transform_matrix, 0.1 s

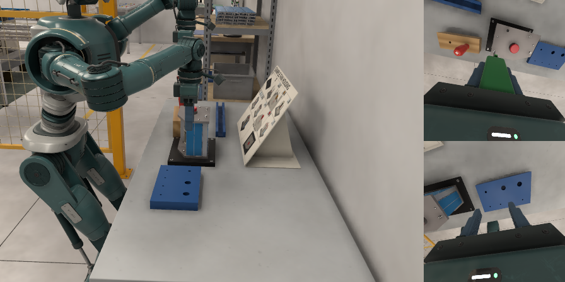R 409 -229 1003, 0 0 -100, 0 -100 0, 60. L 376 69 1105, 0 0 -100, 0 -100 0, 42. Base. Camera 474 -1289 1390, 0 92 -39, 100 1 4
right matrix: 1.000 0.000 0.000 0.409 0.000 -1.000 -0.003 -0.229 0.000 0.003 -1.000 1.003; gripper: 0.060
left matrix: 1.000 -0.001 0.004 0.376 -0.001 -1.000 0.000 0.069 0.004 0.000 -1.000 1.105; gripper: 0.042
base: 0.000 0.000 0.000

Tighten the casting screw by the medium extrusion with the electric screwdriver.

right matrix: 1.000 0.000 -0.001 0.409 0.000 -1.000 -0.003 -0.229 -0.001 0.003 -1.000 1.002
left matrix: 1.000 -0.010 0.004 0.376 -0.010 -1.000 0.000 0.069 0.004 0.000 -1.000 1.098; gripper: 0.032
